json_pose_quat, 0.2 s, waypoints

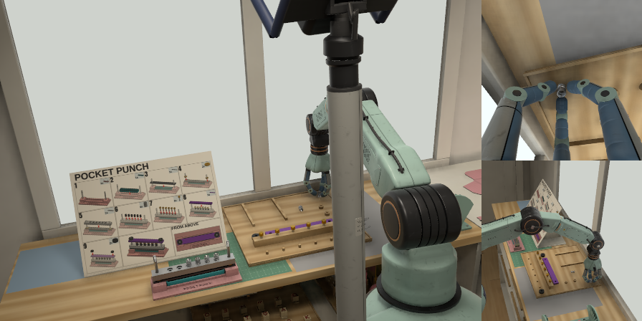R 638 -208 29, 0 0 -100, -57 82 -1, 19, tips 0 -17 147, 15 9 146, -15 9 147. Base. Camera -601 646 787, 84 -38 -38, -44 -90 -7
{"arm": {"position": [0.638, -0.208, 0.029], "rotation": [0.002, -0.298, 0.955, -0.002], "gripper": 0.019, "thumb": [0.000, -0.017, 0.147], "index": [0.015, 0.009, 0.146], "middle": [-0.015, 0.009, 0.147]}, "base": [0.000, 0.000, 0.000]}

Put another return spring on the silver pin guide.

{"arm": {"position": [0.638, -0.207, 0.030], "gripper": 0.009, "thumb": [0.000, -0.013, 0.147], "index": [0.011, 0.007, 0.146], "middle": [-0.011, 0.007, 0.147]}}
